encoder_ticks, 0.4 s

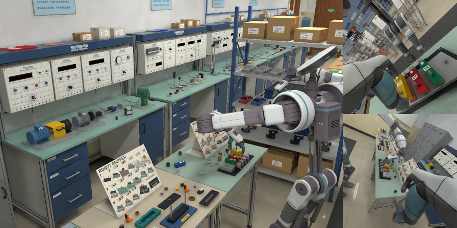R joints 108 74 -96 97 125 -72 -62, 598 -401 383, 0 0 -100, 17 99 0, 22, tips 24 29 133, 25 88 135, 9 54 92. L joints 80 45 -96 101 114 -71 -113, 509 108 99, 10 -21 -97, 91 42 0, 52, tips 21 -8 153, 22 -106 154, 9 -55 78. Torso joints 558. Base. Camera -1105 1653 1169, 81 -49 -34, -52 -86 0
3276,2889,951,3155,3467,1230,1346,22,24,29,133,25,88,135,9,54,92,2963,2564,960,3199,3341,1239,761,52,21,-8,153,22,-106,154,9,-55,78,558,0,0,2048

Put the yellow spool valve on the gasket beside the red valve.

3276,2888,951,3155,3467,1230,1346,22,25,29,133,25,88,135,9,54,92,2954,2561,959,3192,3335,1244,755,37,23,-34,151,24,-80,152,9,-55,78,558,0,0,2048
